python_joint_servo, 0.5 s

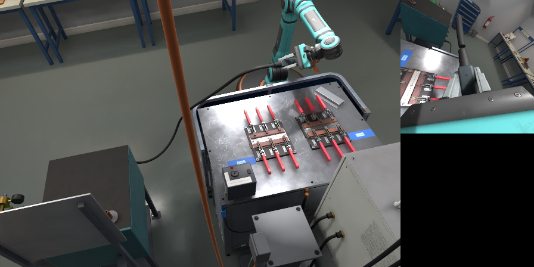R joints 2 4 84 -65 104 -133, 642 -213 395, -25 -87 -42, -74 -11 67, 33. Base. Camera 1768 -677 1340, -63 1 -77, 13 99 -9
arm.servo_j([0.027, 0.070, 1.468, -1.130, 1.809, -2.314])
arm.gripper.move(0.033)
base.move(0.000, 0.000, 0.000)

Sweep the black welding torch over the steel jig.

arm.servo_j([-0.083, 0.211, 1.335, -1.338, 1.825, -2.562])
arm.gripper.move(0.000)
